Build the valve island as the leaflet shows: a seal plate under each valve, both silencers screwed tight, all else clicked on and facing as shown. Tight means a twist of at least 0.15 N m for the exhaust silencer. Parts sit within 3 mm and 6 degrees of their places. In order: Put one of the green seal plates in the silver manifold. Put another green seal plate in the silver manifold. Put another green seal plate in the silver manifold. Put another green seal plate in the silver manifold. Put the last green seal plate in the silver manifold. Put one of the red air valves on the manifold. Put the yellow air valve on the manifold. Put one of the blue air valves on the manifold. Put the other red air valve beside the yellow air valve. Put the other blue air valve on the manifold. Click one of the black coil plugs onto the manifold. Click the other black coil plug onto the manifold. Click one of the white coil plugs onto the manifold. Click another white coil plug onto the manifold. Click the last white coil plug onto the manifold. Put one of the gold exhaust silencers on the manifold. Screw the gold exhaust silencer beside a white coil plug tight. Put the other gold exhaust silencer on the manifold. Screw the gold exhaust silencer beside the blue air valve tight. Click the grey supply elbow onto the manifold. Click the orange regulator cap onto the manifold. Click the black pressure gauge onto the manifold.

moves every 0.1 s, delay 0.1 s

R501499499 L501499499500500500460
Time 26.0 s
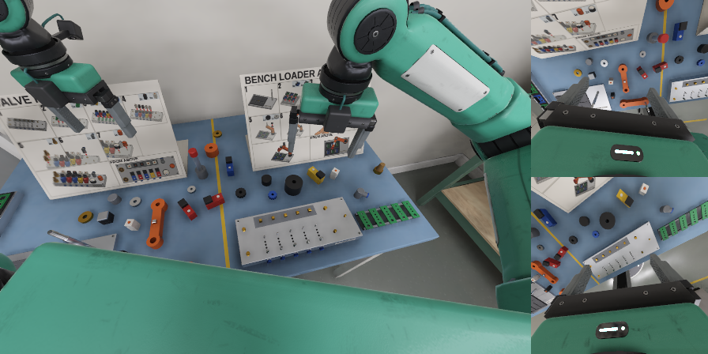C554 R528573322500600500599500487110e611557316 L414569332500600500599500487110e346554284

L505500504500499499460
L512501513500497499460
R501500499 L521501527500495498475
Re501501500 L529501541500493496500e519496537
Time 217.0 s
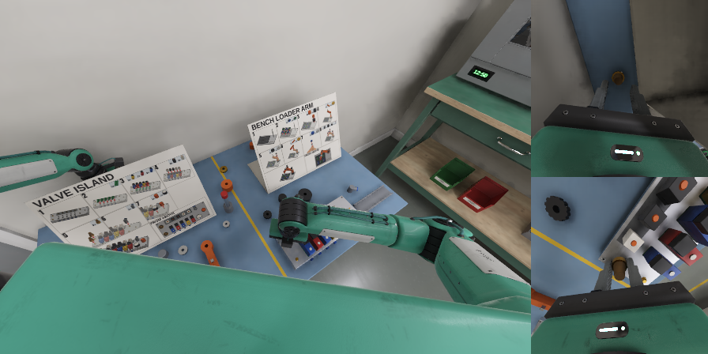C554 R517669305501600500592499461027e607623286 L363665351518598504520500402041e342558272

R500499498500551500500e491521479
R500499498500541500500
R500499498500524500500
R500499498500509500500
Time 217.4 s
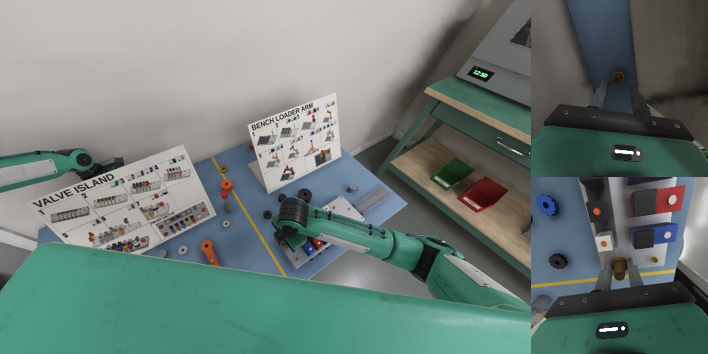C554 R517669305500600500548500412027e604631278 L363665351518598504520500402041e342558273

hold
hold
R500499498500485501515
R500499498500469501507
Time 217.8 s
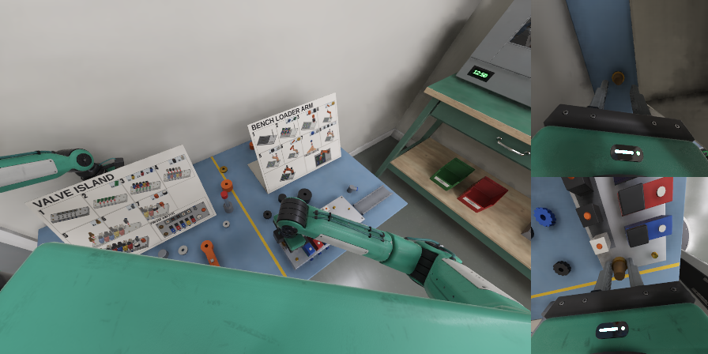C554 R517669305500600500547500412027e605630279 L363665351518598504520500402041e342558273

R500499498500456500500e507479523
R500499498500448500500
R500499498500444500500
R501499499500444500500e505474525
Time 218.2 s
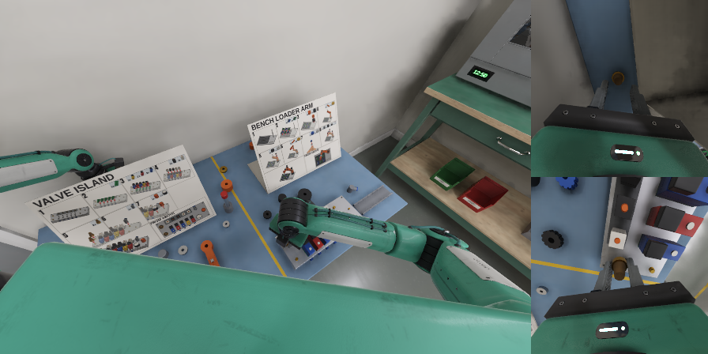C554 R517669305500600500592500461034e608621288 L363665351518598504520500402041e342558273

R501499500500444500500
R501499500500444500500
R501499499500444500500
R501499499500444500500e500473521
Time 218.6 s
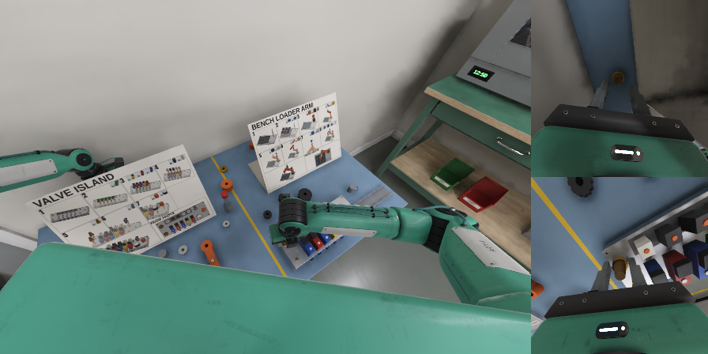C554 R517669305500600500591500542034e609610298 L363665351518598504520500402041e342558272

R501499499500444500500
R501499499500444500500
R501499499500444500500
R501499499500444500500e495474518
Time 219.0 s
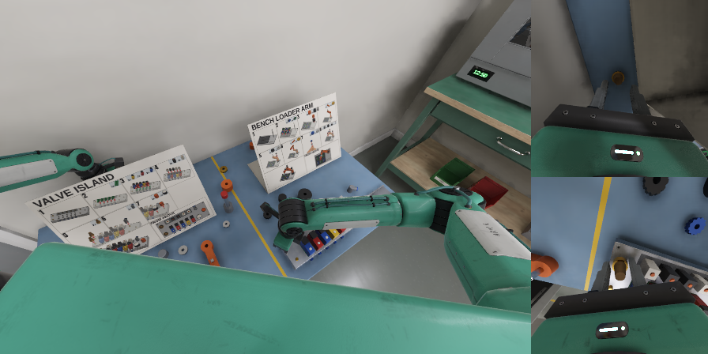C554 R517669305500600500530500595034e609599305 L363665351518598504520500402041e342558272

R500499499500444500500
R500499499500444500500
R500499499500444500500
R501499499500444500500
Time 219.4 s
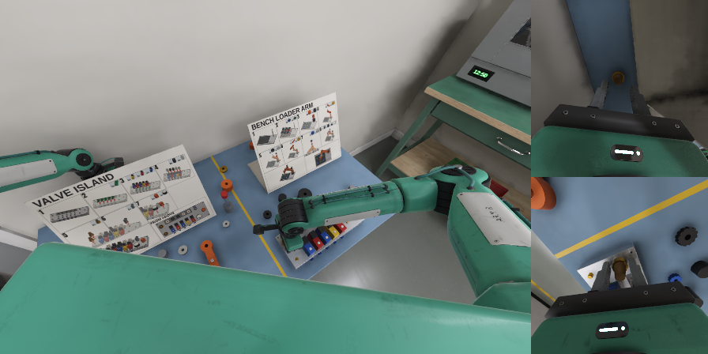C554 R517669305500600500449499586034e606588312 L363665351518598504520500402041e342558272

R501499499500444500500e489472515
R501499499500444500500
R500499499500444500500
R501499499500444500500
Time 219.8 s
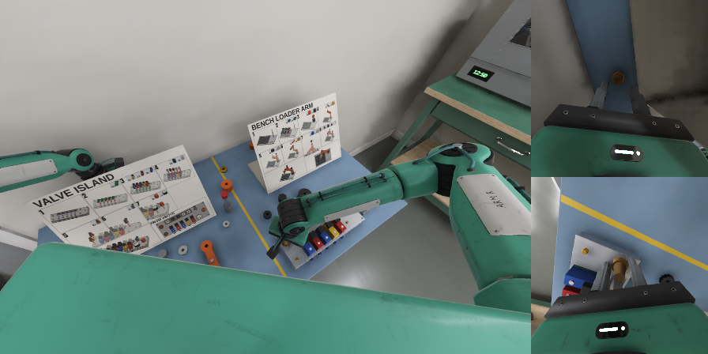C554 R517669305500600500402500521034e601578318 L363665351518598504520500402041e342558272

R501499499500444500500
R501499499500445500500
R501499499500452500500
R501499499500464500483
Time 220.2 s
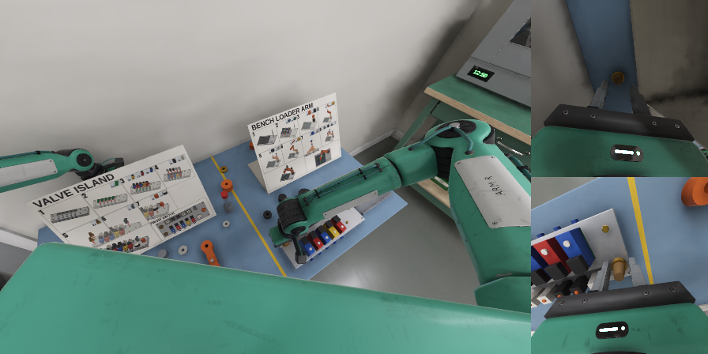C554 R517669305500600500418500443034e596568322 L363665351518598504520500402041e342558272

R500499499500493500500
R500500498500523501500
R500500498500544501500
R500500498500555500500e514524491
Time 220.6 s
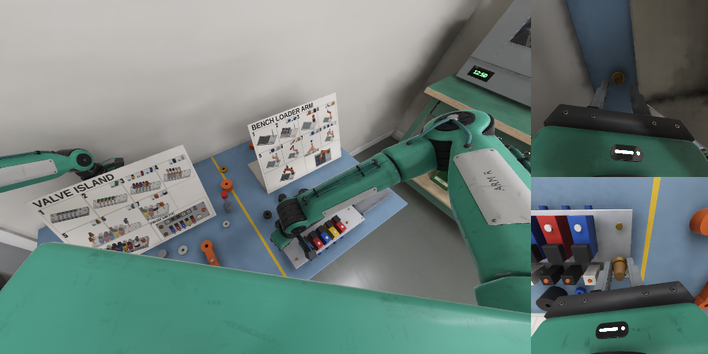C554 R517669305500600500421500438028e596568322 L363665351518598504520500402041e342558272

R500499498499559500500
R500499498499559501500
R500500498500559501500
R500500498500559500500
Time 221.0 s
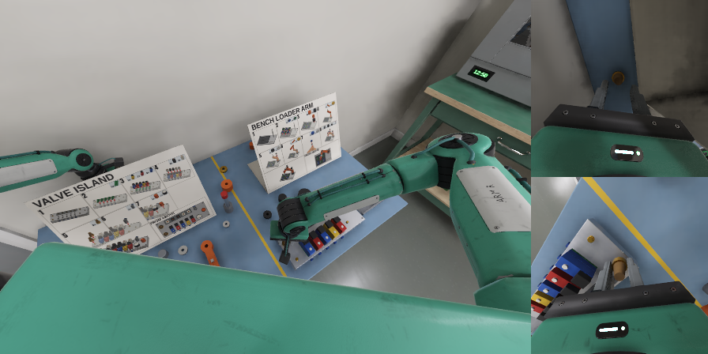C554 R517669305500600500401500516028e602578317 L363665350518598504520500402041e342558272

R500500498500559500500e509525487
R500500498500559500500
R500500498500559500500
R500500498500559501500
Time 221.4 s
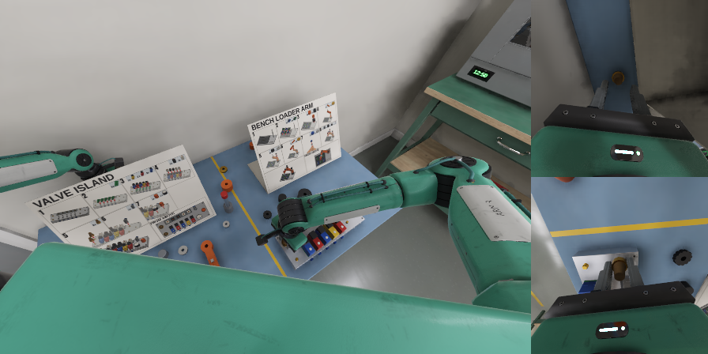C554 R517669305500600500457500590028e607592310 L363665351518598504520500402041e342558272

R500500498500559501500e506526483
R501500498500559501500
R501500498500559500500
R501500498500559500500
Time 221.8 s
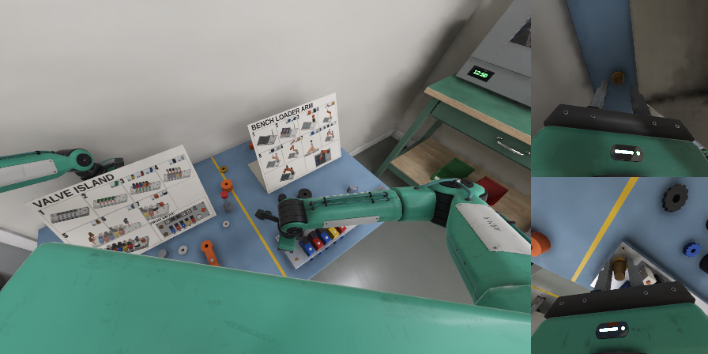C554 R517669305500600500540500591028e609604302 L363665351518598504520500402041e342558272

R500500498500559501500e501526481
R500500498500559501500
R500500498500559500500
R500500498499559501500e497526478
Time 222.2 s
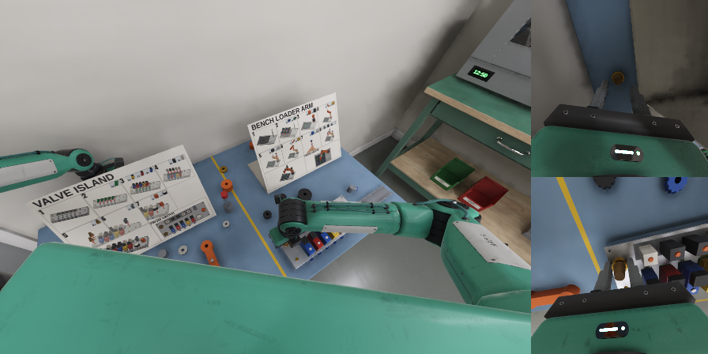C554 R517669305500600500596499529028e609615294 L363665351518598504520500402041e342558272

R500500497500559501500
R500500497500559500500
R500500497500559501500e492526475
R500500497500558501500
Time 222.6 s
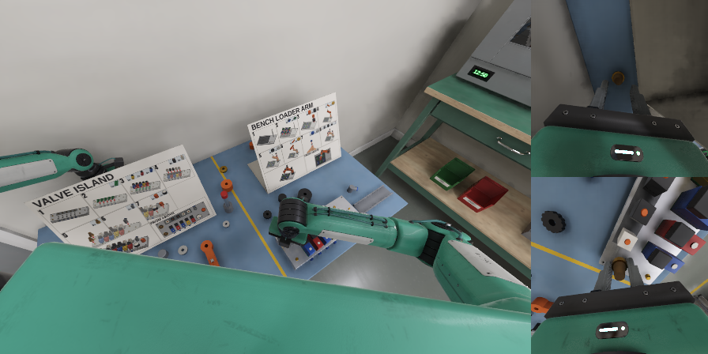C554 R517669305501600500584500446028e607625284 L363665351518598504520500402041e342558272

R500500497500551501500
R499500498500541501500e491517481
R499500498500524501500
R499500498500509501500
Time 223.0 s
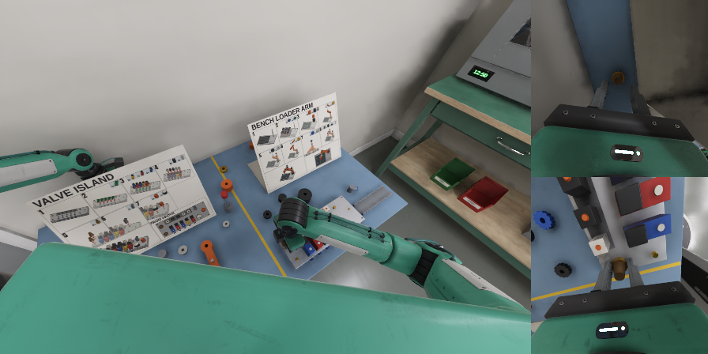C553 R517669306501600500533500405028e603632277 L363665351518598504520500402041e342558273

hold
hold
R500499499500500500500
hold
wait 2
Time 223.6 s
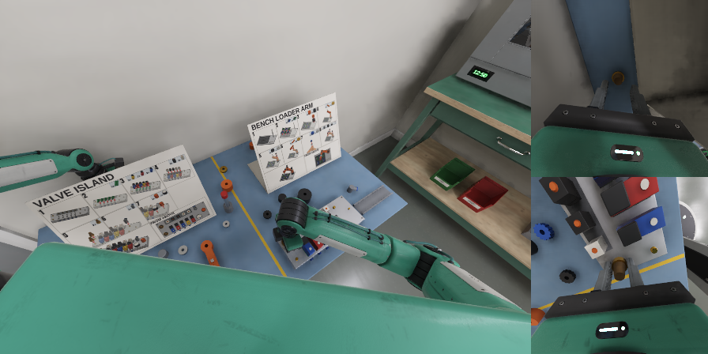C553 R517669306501600500530500404028e603633277 L363665351518598504520500402041e342558273

R500500499500485501514
R500500498500468501506
R500500498500454500500e509479523
R500499499500446500500
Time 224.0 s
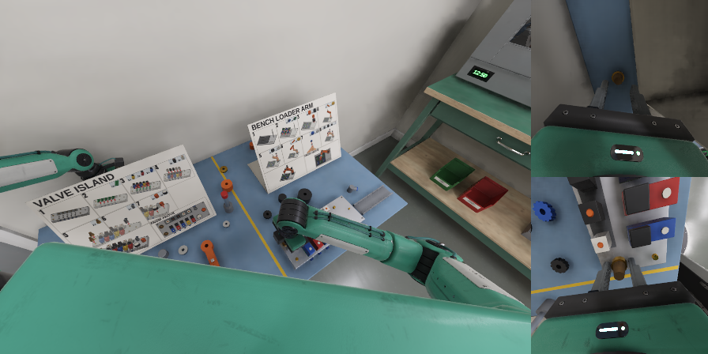C553 R517669305500600500565500424034e606628282 L363665351518598504520500402041e342558273

R501499499499443500500
R501499499499443500500
R501498499500442500500e505473525
R501498499500442500500
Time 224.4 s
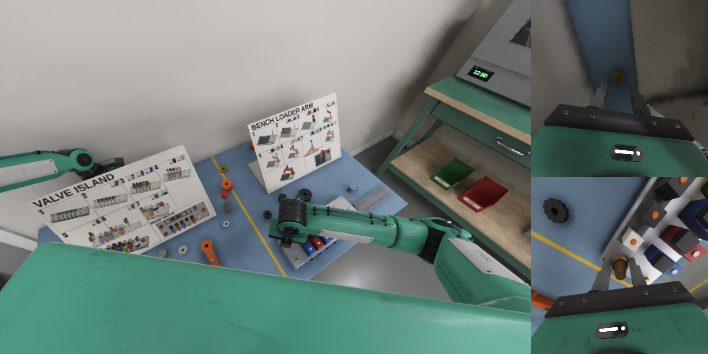C553 R517669305500600500600500499034e608617292 L363665351518598504520500402041e342558273

R501499499500442500500
R501499499500443500500e501473521
R501499499500443500500
R501499499499442500500
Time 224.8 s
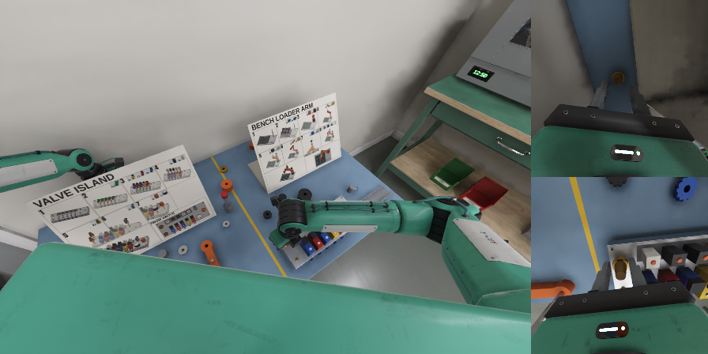C554 R517669305500600501566499575034e609606301 L363665351518598504520500402041e342558273

R501499499499442500500
R501499499500442500500e496473519
R501499499500442500500
R501499499500443500500
